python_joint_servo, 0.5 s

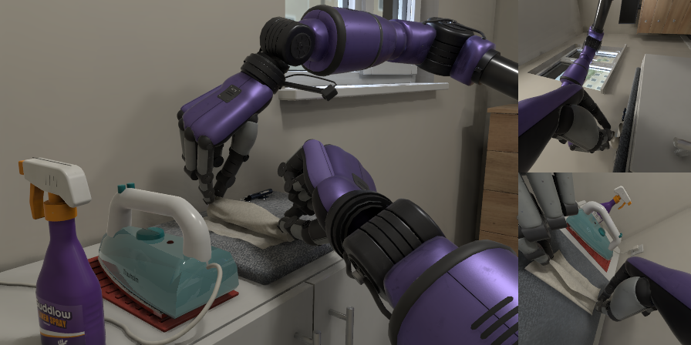R joints -32 136 55 84 101 -53 -8, 983 -456 883, 16 -32 -93, 80 60 -7, 0, tips 26 71 218, 29 93 220, 11 79 110, -17 75 98, -39 74 89. L joints 88 11 -65 87 103 -23 -73, 842 -307 868, 50 -73 -46, 41 67 -61, 0, tips 25 -70 216, 29 -92 217, 11 -79 109, -18 -75 98, -39 -73 89. Torso joints 132. Camera 949 470 1112, -6 -98 -20, -100 7 -1
right.servo_j([-0.566, 2.368, 0.966, 1.474, 1.757, -0.922, -0.136])
right.gripper.move(0.000)
right.move_thumb(0.026, 0.071, 0.218)
right.move_index(0.029, 0.093, 0.220)
right.move_middle(0.011, 0.079, 0.110)
right.move_ring(-0.017, 0.075, 0.098)
right.move_little(-0.039, 0.074, 0.089)
left.servo_j([1.529, 0.183, -1.132, 1.523, 1.790, -0.395, -1.277])
left.gripper.move(0.000)
left.move_thumb(0.025, -0.070, 0.216)
left.move_index(0.029, -0.092, 0.217)
left.move_middle(0.011, -0.079, 0.109)
left.move_ring(-0.018, -0.075, 0.098)
left.move_little(-0.039, -0.073, 0.089)
torso.move(0.132)

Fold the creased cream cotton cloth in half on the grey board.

right.servo_j([-0.591, 2.413, 0.955, 1.429, 1.763, -0.921, -0.067])
right.move_thumb(0.030, 0.099, 0.207)
right.move_index(0.034, 0.065, 0.209)
right.move_middle(0.011, 0.079, 0.109)
right.move_ring(-0.018, 0.076, 0.098)
right.move_little(-0.038, 0.073, 0.089)
left.servo_j([1.511, 0.188, -1.113, 1.516, 1.815, -0.414, -1.322])
left.move_thumb(0.029, -0.092, 0.208)
left.move_index(0.033, -0.073, 0.209)
left.move_middle(0.011, -0.078, 0.110)
left.move_ring(-0.018, -0.075, 0.097)
left.move_little(-0.037, -0.073, 0.090)
torso.move(0.130)
